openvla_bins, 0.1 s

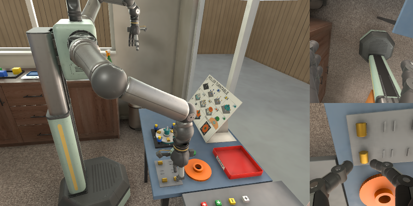R 95 306 779, -4 88 48, -16 -48 86, 27, tips 0 -23 145, 23 102 129, 0 22 147, -23 100 132. L -148 -420 1328, -4 87 48, 34 47 -82, 126, tips 0 76 145, 23 -74 147, 0 -74 147, -23 -74 147. Base. Camera 696, 4 -87 -48

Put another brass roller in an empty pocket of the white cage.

128 132 134 128 126 127 53 128 128 128 128 128 128 128 128 128 128 128 128 128 128 128 128 128 128 255 128 128 128 128 128 128 128 128 128 128 128 128 128 128 128
